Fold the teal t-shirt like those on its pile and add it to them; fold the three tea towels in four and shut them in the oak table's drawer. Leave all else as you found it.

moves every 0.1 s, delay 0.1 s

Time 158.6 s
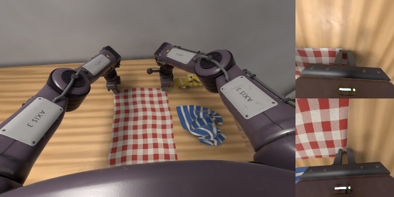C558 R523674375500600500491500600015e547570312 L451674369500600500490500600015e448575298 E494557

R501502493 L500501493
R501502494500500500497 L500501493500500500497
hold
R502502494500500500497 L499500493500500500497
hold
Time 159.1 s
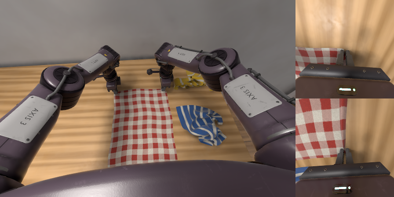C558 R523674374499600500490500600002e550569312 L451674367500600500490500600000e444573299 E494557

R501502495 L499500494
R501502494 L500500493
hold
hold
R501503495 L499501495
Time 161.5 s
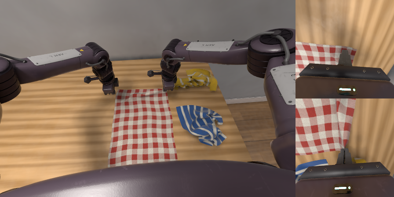C558 R524661364499599512491488599002e574556312 L452661357499599512490488599000e413560294 E494557

L500501501
L501500500
hold
hold
L500499499500500500507
L502500502499500500500
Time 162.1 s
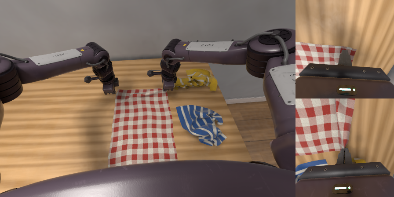C558 R524662364499599512491488599002e574556312 L452661358499599512490488599000e414560294 E494557

L505502505498500500516
L508506510497500500500
L510509515496501500514
L509511514495501500500
L506512511495500500500
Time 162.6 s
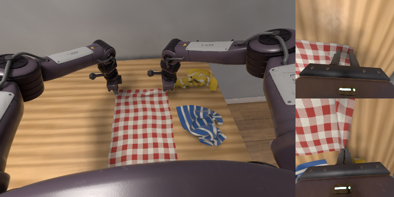C558 R524662364499599512491488599002e574556312 L456666365499600505491495599028e429565299 E494557

L502515507496500500500
L499517504498499500500e555526496
L499513502499499500500e546523493
L500505501500500500500e531517493
L499500499e515510495
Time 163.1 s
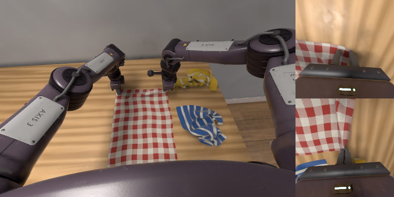C558 R524661364499599512491488599002e573556312 L457673369500600499491501600028e453575297 E494557

hold
hold
hold
hold
hold
hold
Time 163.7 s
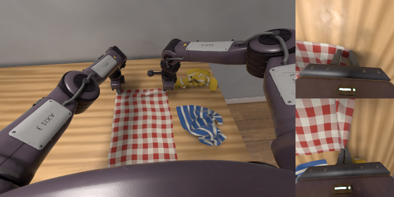C558 R524662364499599512491488599002e573556312 L456674369500600500491500600028e454576297 E494557

L499499495
hold
L499500495
hold
hold
L499499496
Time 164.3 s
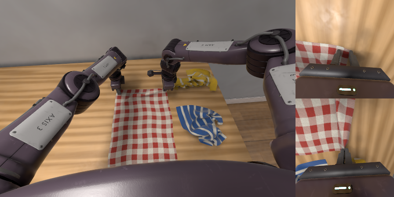C558 R524662364499599512491488599002e573556312 L456674369500600500491500600028e454576297 E494557

L499500496
L499500495500500500495
hold
hold
hold
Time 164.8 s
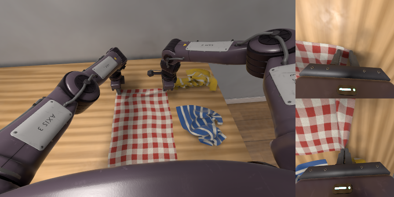C558 R524662364499599512491488599002e573556312 L456674369499600500490500600028e454576297 E494557

hold
hold
L500500494500500500496
L500500493
L499500493500500500496
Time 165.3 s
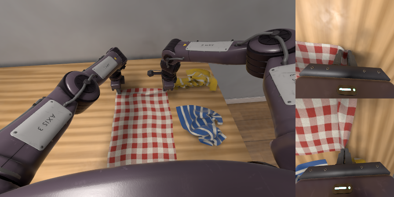C558 R524662364499599512491488599002e573556312 L456674369499600500490500600019e454576297 E494557

L499500493
L499500493500500500496
L499500492
L499500492500500500497
L499500492
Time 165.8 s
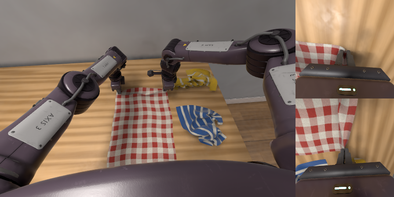C558 R524662364499599512491488599002e573556312 L457674368499600500490500600007e454576297 E494557

L499500492500500500497
L499500492
L499500492
L499500492
L499501492
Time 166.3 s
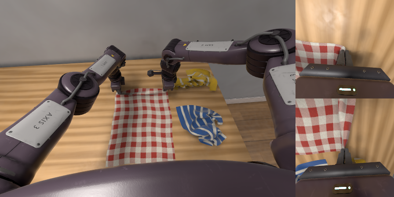C558 R524662364499599512491488599002e573556312 L457674367499600500490500600002e454577297 E494557

hold
L499500493
hold
hold
hold
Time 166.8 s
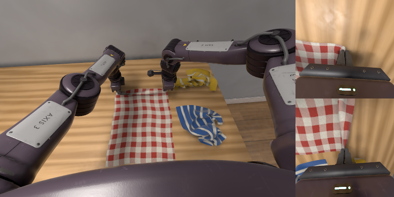C558 R524662364499599512491488599002e573556312 L457674367499600500490500600002e455577296 E494557

L499496495501500499500e502500500
L497493492500500500500e497496502
L496493493500501501500e473492506
R499498498 L497493495502501500500e447491508
L497491490503500499500e439491504
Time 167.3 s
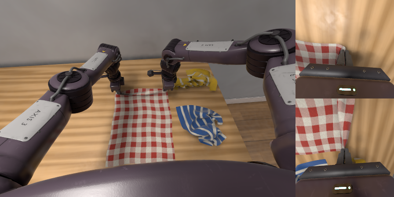C558 R524662364499599512491488599002e573556312 L456672366499600501491499600002e443575298 E494557

R499498498 L498491485502500499500
R500498497 L500492488
L501493491501501500500
R501498497501500500500 L500490490502501500500
R500495496 L498482486504500499500
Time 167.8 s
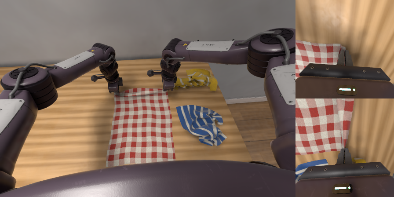C558 R524661363499599512491488599002e574556312 L455668361499600505491495599002e424571296 E494557

R499492493501500500500 L496475482505500499500
R499490490502500500500 L496473479505500500500
R500486488504500500500 L497475478505500501500
R500482486504500501500 L498475479505500500500
R501479482504500501500 L499476479505500500500
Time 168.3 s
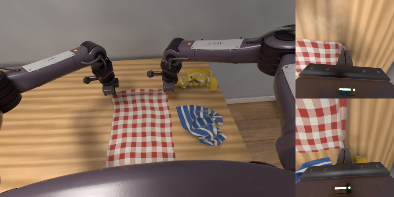C558 R524654358498599517491483598002e581552311 L454654351499599515491485598002e405566288 E494557

R501476479504500500500e513486495 L499477477505500501500
R500475478504500500500e512485495 L498477476505500501500e481487489
R500477477504500500500 L498478476505500500500e485483491
R500479476503500500500 L499480475504500500500e486483491
R500478476502500500500 L500479475e491478494
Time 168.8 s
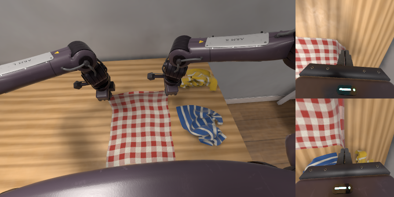C558 R524642347497597525491475596002e590545307 L453642339499597525491475596002e394559282 E494557

R502480474502500500500e504496497 L500479474501500501500e492474495
R502480473e507491495 L500479473502500501500e494472493
R501481471501500500500 L500481471e494473493
R501482470502500500500 L500483470501500500500e496475493
R501485471 L500486471501500500500e497478493
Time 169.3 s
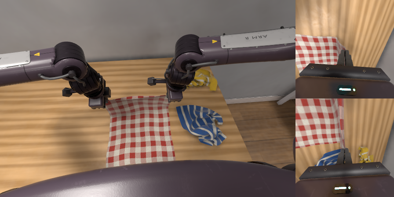C558 R524631332497596528491472595002e595539303 L454631324498596528491472595002e390544277 E494557

R501491471501500500500e500489498 L500491471501500500500e498483493
R501497471500500500500e496487499 L500497471e497491494
R501503471498500499500e494494502 L500503471498500500500
R501508472497500499500e496501503 L500508472497500500500
R501512475497500500500 L501512475497500501500
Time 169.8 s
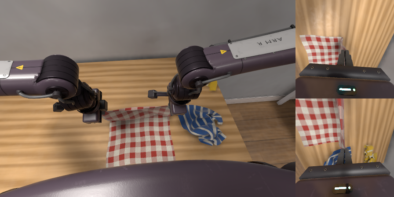C558 R525630318498596528491472596002e594535303 L454630310499596528491472596002e388539274 E494557

R501512479498500500500 L501512480498500501500
R501508486 L501508486499500500500
R501504492499500499500 L500505491
R501502496
hold
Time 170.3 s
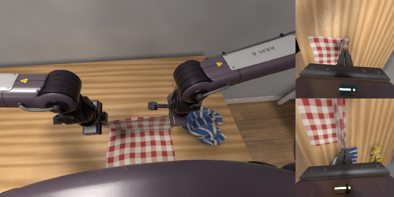C558 R525634310498597525491475596002e592538305 L454635302498597525491475596002e387542274 E494557

hold
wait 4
R500499499
hold
hold
R501501496 L501501497
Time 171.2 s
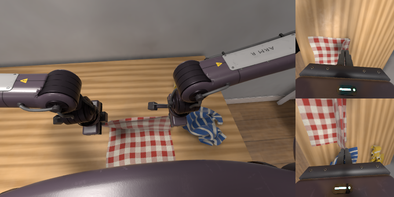C558 R525634310498597524491475597002e592538305 L454635302498597525491475596002e387542274 E494557

R501504493 L501503495
R502508487 L501507492
R502511482 L502511488
R503515479500500501500 L503515484499500501500
R503518477 L503517482
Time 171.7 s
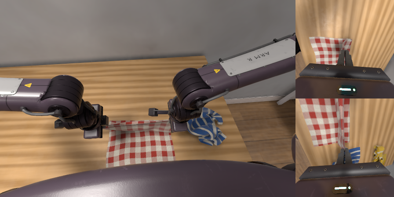C558 R526638305498597524491475597002e591540306 L455638299498597525491475596002e388544275 E494557

R504519477 L503518482
R503519478e489513507 L502518481
R502519479 L502519481
R502519481 L503519480e507513506
R503520483 L503519480e507513506
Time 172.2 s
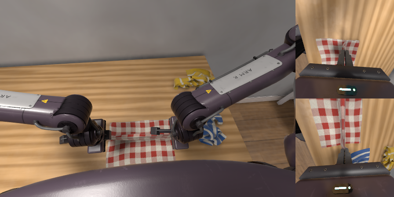C558 R528650293497597524491476597002e586550309 L456650288498597524491476597002e392553280 E494557

R503521485 L504520479e505517505
R503521486 L504521479e506519504
R502521486e501524498 L503522479e503523499
R502521485e506530494 L502522480e498528492
R502522484e508532491 L502522480e497525491
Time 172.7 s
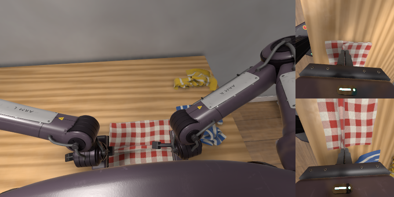C558 R529661286497597524491476597002e584560310 L458661278497597524491476597002e394562281 E494557

R501520485e509529489 L502520483e496521490
R501518487 L501518486e494518487
R501513490 L501513490e495512490
R500508493 L501508493
L500503497
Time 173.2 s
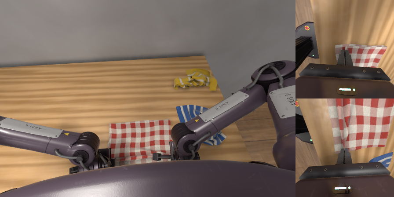C558 R529671279498597524491476597002e586573306 L459671270497597524491476597002e392574276 E494557

hold
R500500499
hold
hold
R500499501 L500500501
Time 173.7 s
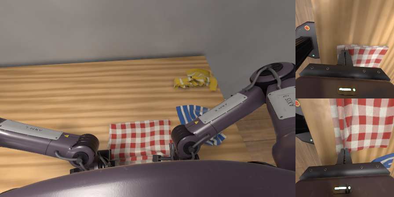C558 R529672278497597524491476597002e586574306 L459672270498597524491476597002e392574275 E494557

R500499503 L499500504
R500500504e506499498 L499500505
R500500505e509501496 L499500505
R501499504e509502495 L499500504
R501499502501500500510e508503495 L499500503500500500510
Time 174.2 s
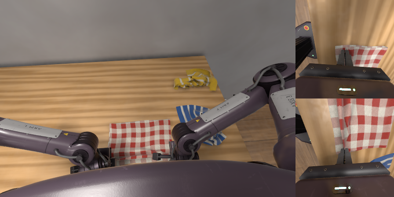C558 R529672281497597524491476597002e589574304 L458672272498597524491476597002e391573275 E494557

hold
R501500499
hold
hold
hold
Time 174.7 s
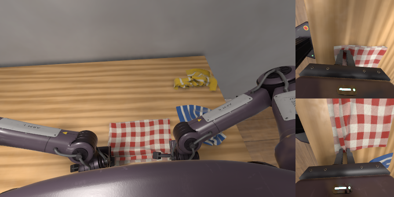C558 R530672281497597525491475596012e590575303 L458672273498597524491476597012e391572275 E494557

hold
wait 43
R500500499500500500512 L501499499500500500512
R500500495 L501499495
R501499491 L501499491
R501499488499500500500 L502499488
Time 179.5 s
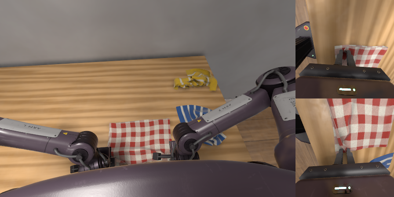C558 R530672279497597525491475596015e590576303 L458672271498597524491476597012e391573275 E494557

R500500487498500500500 L503499486499500500500
R500499486497500499500 L503499484497500500500
R501498485497500499500 L502498484496500500500
R501496484497500500500 L501496484496500500500
R501493484496500500500 L501493484496500500500e502501503
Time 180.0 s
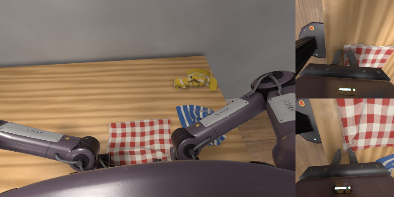C558 R530672272498598520491480598024e588579302 L460671263498598519491481598024e392576274 E494557

R501484486495500500500 L502484486495500499500e503496505
R501476489494500499500 L501475490495500499500
R501482494 L500481494496500500500
R501493498
hold
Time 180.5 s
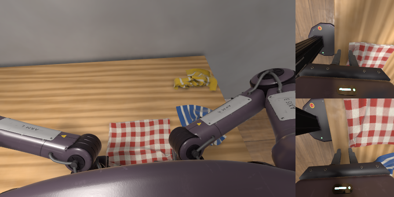C558 R531663267499599513490487599024e587577304 L460663259499599512491488599024e393574277 E494557

R500500499
hold
hold
R500498499e501494502 L500498499
R500492499e501488501 L500492499e500492500
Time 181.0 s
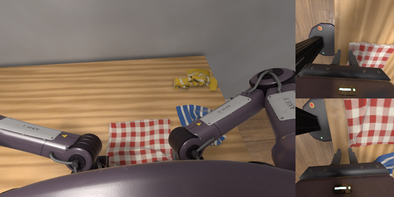C558 R531664267499599513491487599024e586577304 L460663259499599512491488599024e393574277 E494557

R500484499500500500500e502483500 L500485499e500485500
R500478499e501479500 L501478499e501480501
R500474499e500476501 L501473499e501478502
R500475498e500477501 L501475499e501478501
R500478498e501478500 L500479499e500479500
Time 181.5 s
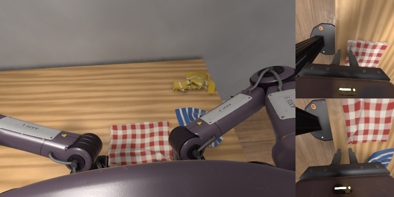C558 R531662267499599513491487599024e586576305 L460661259499599512491488599024e394574277 E494557

R500481499e501479500 L500481499e500480500
R500482499e502480499 L500482499e500481500
R500486499e503482498 L501486499e499482498
Re503489498 L501493499e498489497
hold
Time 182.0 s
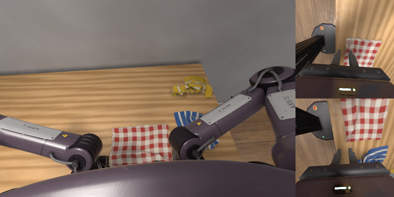C558 R531664267499599513491487599024e586577304 L460664259499599512491488599024e394574277 E494557

R500499499
hold
hold
B500500499
B497502492
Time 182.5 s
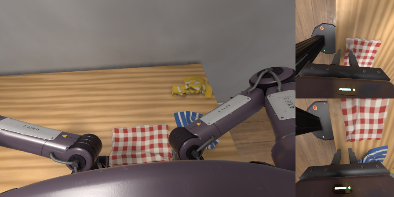C558 R531664267499599513491487599024e586577305 L460663259499599512491488599024e393574277 E494557

B491507478
B484513463
B479517451
B475520441
B473523434
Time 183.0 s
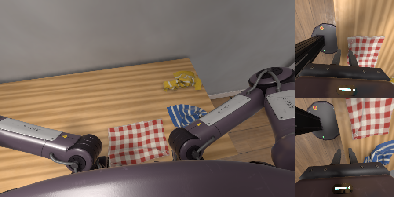C558 R531664267499599513491487599024e586577304 L460663258499599512491488599024e393574276 E494557

B472524431
B472524431
B474523435
B477520443
B481516454
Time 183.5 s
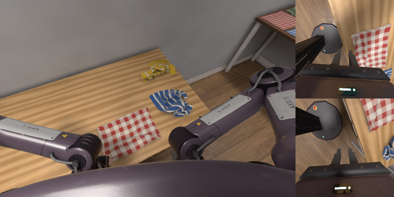C558 R531664268499599513491487599024e586577305 L460663259499599512491488599024e393574277 E494557

B486511467
B493506481
hold
hold
hold
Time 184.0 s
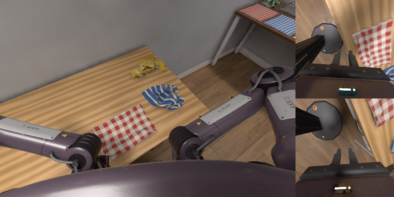C558 R531664268499599513491487599024e586576305 L460663259499599511491489599024e393574277 E494557

hold
hold
hold
hold
hold
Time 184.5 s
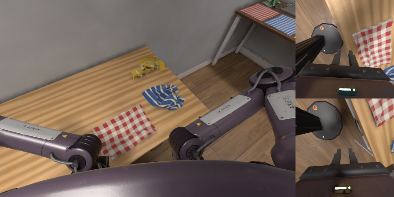C558 R531664267499599513490487599024e586577305 L460663259499599512491488599024e393574277 E494557

hold
R496500501500502501500e497497502 L494500501500502500500
R491499503500504501500e490496506 L486500504499504500500
R481499507500507502500e482495509 L474500509498507500500
R472500511500510503503e475491512 L464501514498510500503e457476442
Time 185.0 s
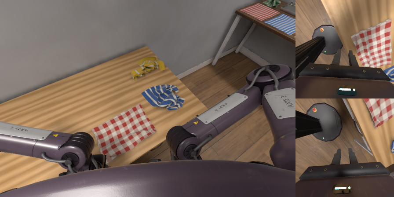C558 R526664269498599513497487599024e581575307 L453663261499600510497490599024e383568267 E494557

R466501513500513504500e473494510 L458503519498512500500e463478436
R462502513500515505504e472497508 L456505522497514500500
R462503513500516505500e469497507 L460505525497515501500
R462503513501516505500e466495507 L465505525497516501505
R462503512501516505500e469498505 L470506525497516501500
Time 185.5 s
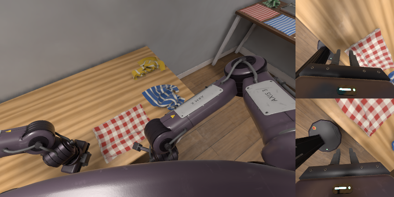C558 R506665277493599514526488596028e564573312 L431666274501600504523496597029e373559243 E494557

R461504510500515505500e474506500 L474507525498515501500
R461505508500515505500e476511497 L479508524498515501500
R461506506501515506503e475511496 L483508524498515501500
R460508505501515506500 L488509525499516501500
R460510504501515505500 L494510526500516500500
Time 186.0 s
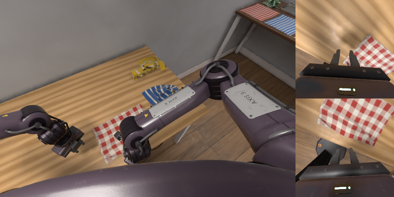C558 R486668281489598517552491585028e552577311 L420671287500600500548500588029e373558246 E494557

R460512503501515505500 L499512528500516500500
R459516501501514505500 L503514529500516500500
R458519500501514505500 L509515530500516500500
R458519499501514506500e475524478 L513515531501516500500
R462518498501513505500e483529474 L516515529501515500500
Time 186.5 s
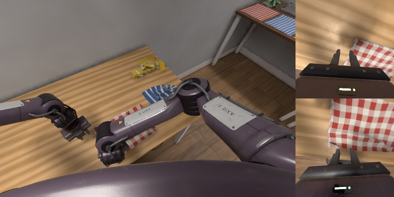C558 R460678282485596522576496565031e533589300 L422680305501600500575500566029e382562264 E494557

R468517497501511504500e487528473 L517513524500512501500
R478512497501508503500e491519480 L514509516500508501500
R488507497501504502500e495510489 L509505509501505500500
R495503498e498504496 L504501503501503500500
R498500498500500501500
